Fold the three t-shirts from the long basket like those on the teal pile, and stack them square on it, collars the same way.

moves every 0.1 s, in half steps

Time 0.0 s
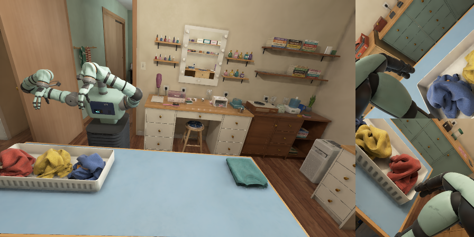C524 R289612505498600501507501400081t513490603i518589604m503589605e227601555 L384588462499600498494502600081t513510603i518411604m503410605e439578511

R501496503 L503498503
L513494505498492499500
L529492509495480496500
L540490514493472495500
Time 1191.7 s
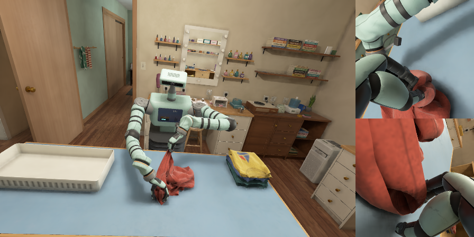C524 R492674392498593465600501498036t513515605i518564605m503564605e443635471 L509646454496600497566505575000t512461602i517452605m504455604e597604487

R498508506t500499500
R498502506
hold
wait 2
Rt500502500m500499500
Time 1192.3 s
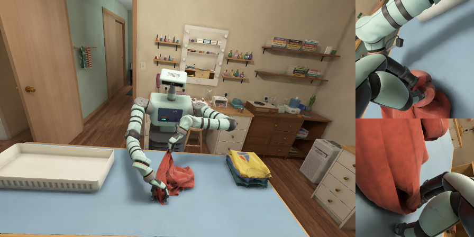C524 R492675392499593464600501498037t512515605i517564605m503564605e443636471 L509646454496600497566505575000t512461602i517452605m504455604e597604487

Rt501508499i501496500m500497499
Rt500503500i501498500m500497500
Rt500505499i500497500m500498499
Rt500509498i500493499m500496499
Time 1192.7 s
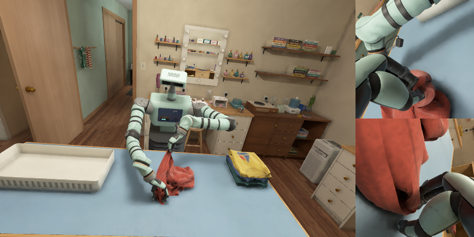C524 R492675392499593464600501498029t513520604i517562605m503561605e443636471 L509646454496600497566505575000t512461602i517452605m504455604e597604487

Rt500501500i500496500m500497500
Rt500499500i501500500m500500501
Rt501506499i500496500m500498500
Rt501516496i500490498m500495499
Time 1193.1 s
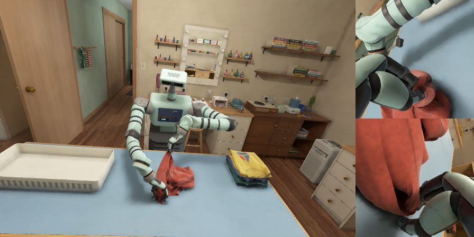C524 R492675392499593464600501498020t513526603i517558605m503558605e443636471 L509646454496600497566505575000t512461602i517452605m504455604e597604487

Rt502519494i500488497m500493498
Rt501515495i500489497m500494498
Ri500493498m500495499
Rm500496499
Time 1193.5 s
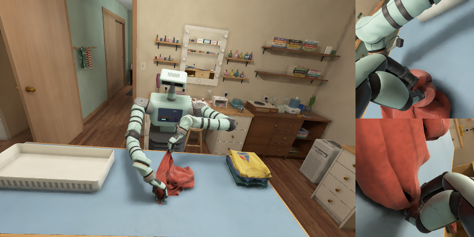C524 R492676392498593464600501498000t514538600i517550603m503551603e443636471 L509646454496600497566505575000t512461602i517452605m504455604e597604487

Rt501507497i500493498
Rt501508497i500492498m500496499
Ri500491498
Rt501509497
Ri500490497m500497500
Rt501511496m500496500
Ri499489496
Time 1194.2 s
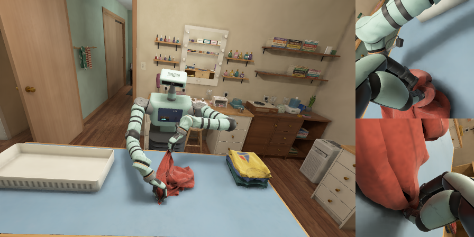C524 R492675392498593464600501498000t514538601i518549604m503547604e443636471 L509646454496600497566505575000t512461602i517452605m504455604e597604487

Rt501512495i499489496m501496499
hold
Rm500496498
Rt501513494i500488495
hold
R499492504
R495476507500504500500
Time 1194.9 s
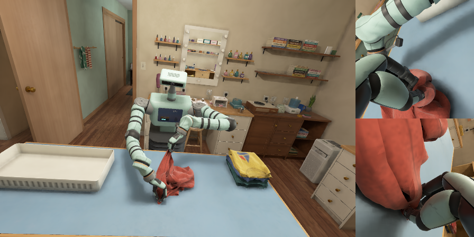C524 R492674393498594465600501498000t514538601i518549604m503546603e443636471 L509646454496600497566505575000t512461602i517452605m504455604e597604487

R494460509503504499500
R494454509503504499500
R496456509502504501500
R494458509502504501500
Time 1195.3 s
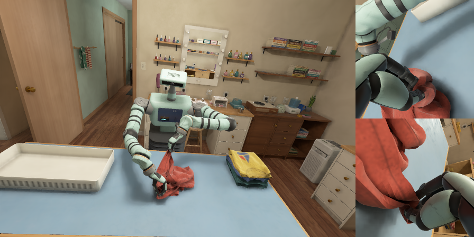C524 R491665394497594466600501494000t514539601i518549604m503546603e440635471 L509646454496600497566505575000t512461602i517452605m504455604e597604487

R496458509503504499500
R497456507503504499500
R497466507502504501500
R498482506
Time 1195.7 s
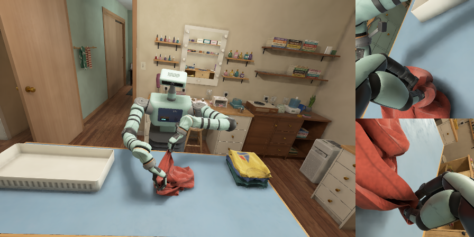C524 R490658395496595468600501491000t514539601i518549604m503546603e438632470 L509646454496600497566505575000t512461602i517452605m504455604e597604487

hold
hold
hold
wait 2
R494476509499504497500 L507484503498500499500
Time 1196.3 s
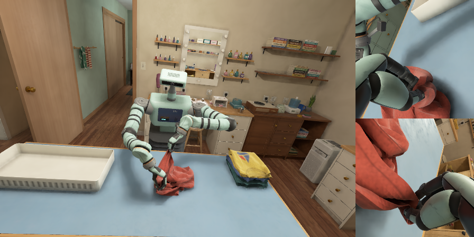C524 R490657395496595468600501491000t514539601i518549604m503546603e438632470 L510646454496600497566505575000t512461602i517452605m504455604e597604487

R490456515500508494500 L516470502496500499500
R486448518500508494500 L520464504496500499500
R487446516500508496500 L520466504496500499500
R488448514500508494500 L519466501496500499500
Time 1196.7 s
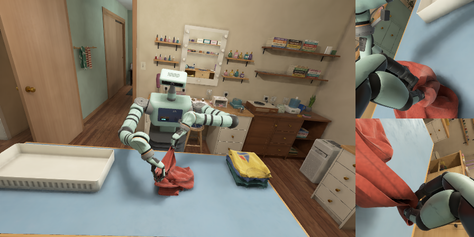C524 R488646398498595468599497485000t514539601i518549604m503546603e433631470 L514639454497600494566507574000t512461602i517452605m504455604e601600489

R490450515500508494500 L519466501497500497500
R488448514500508494500 L519466501495500496500
R488448514500506494500 L519466501
R488448514500508496500 L518466503496500499500
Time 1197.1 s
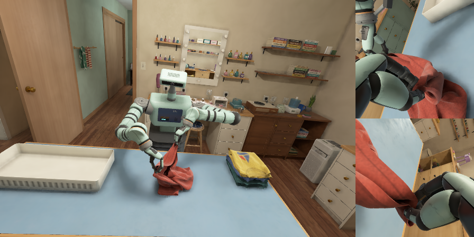C524 R485636401501595468597492479000t514539601i518549604m503546603e429629470 L519632453498600491567508574000t512461602i517452605m504455604e604595493

R490448515500508496500 L518466503494500498500
R490448520500508496500 L523458501494498500500
R491446527498510495500 L525452502494498500500
R491444529498510495500 L525450502494498500500
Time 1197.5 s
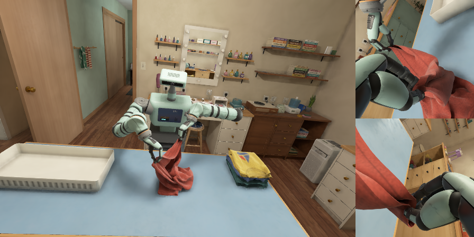C524 R484625406502594466595488472000t514539601i518549604m503546603e424625470 L524622453499599486566511574000t512461602i517453605m504455604e607591497

R492444529498508495500 L523448501492498499500
R493446527497508497500 L525450502492498499500
R491446527497510497500 L525450502494498500500
R491446529500510496500 L525450502494500500500
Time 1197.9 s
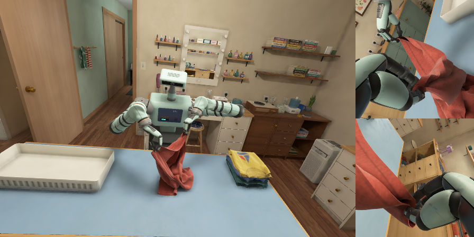C524 R482613412502593464592485465000t514539601i518549604m503546603e420620470 L530611453499598480565515575000t512461602i517453605m504455604e611586502

R491446529499510497500e494478500 L525450502492500499500
R493446527497510497500 L525448502492498499500
R492446529497510497500 L525450502492498499500t503486493
R491446529497508497500 L525450502492498499500
